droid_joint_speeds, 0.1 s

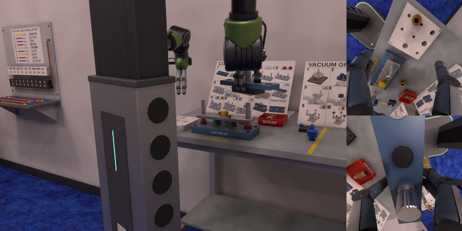R joints -43 6 103 -27 -82 -136, 450 55 198, -4 0 -100, -100 8 4, 49, tips 0 -32 145, 12 34 147, -12 34 147. L joints 16 -23 127 -18 -68 -151, 355 333 180, 1 0 -100, 73 68 0, 126, tips 0 75 145, 12 -74 146, -12 -74 147. Torso joints 834. Base. Camera -558 -728 387, 61 76 -23, 77 -63 -5

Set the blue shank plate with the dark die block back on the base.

[-0.24, 0.09, -0.13, 0.24, 0.20, -0.34, 0.73, 0.000, 0.000, 0.000, 0.000, 0.000, 0.000, 0.000, 0.000, 0.000, 0.00, 0.00, 0.00, 0.00, 0.00, 0.00, 0.00, 0.000, 0.000, 0.000, 0.000, 0.000, 0.000, 0.000, 0.000, 0.000, 0.000, 0.000, 0.000, 0.00]
